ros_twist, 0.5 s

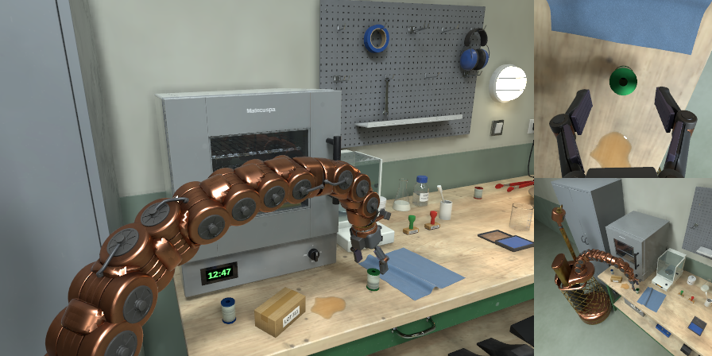R 716 -335 85, 27 -13 -95, -45 -89 0, 75. Camera -223 -458 612, 87 42 -27, 42 -91 -3

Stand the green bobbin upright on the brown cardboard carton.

twist: {linear: {x: 0.030, y: -0.013, z: -0.100}, angular: {x: 0.01, y: 0.01, z: 0.00}}
gripper: {position: 0.072}
